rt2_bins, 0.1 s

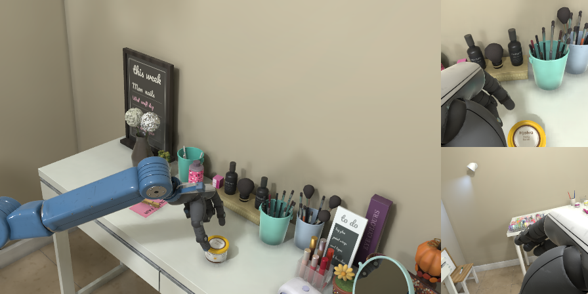R 630 24 263, 42 72 -55, 90 -30 30, 136, tips 21 -15 175, 30 148 177, 6 149 178, -18 150 173, -40 147 146. L 787 837 89, 39 13 -91, 33 -95 0, 63, tips 21 -8 177, 21 -124 178, 9 -62 105, -14 -57 94, -31 -56 85. Camera 1374 87 883, -54 69 -48, 76 65 8

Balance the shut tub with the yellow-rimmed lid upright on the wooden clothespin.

0 128 128 128 128 128 128 0 128 128 128 128 128 128 128 128 128 128 128 128 128 128 128 128 128 128 128 128 128 137 128 128 128 128 128 128 128 128 128 128 128 128 128 128 128
